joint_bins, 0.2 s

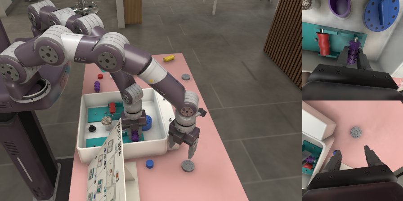R joints 17 63 16 53 0 48 118, 566 -347 914, 0 0 -100, 71 -71 0, 70. L joints -49 85 -15 70 0 39 -40, 403 -206 853, 0 -1 -100, 100 1 0, 31. Torso joints 805. Base. Camera 383 -887 1637, 10 75 -66, 99 -13 0

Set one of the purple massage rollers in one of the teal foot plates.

128 128 128 128 128 128 128 190 128 128 128 128 128 128 129 70 128 128 128 128
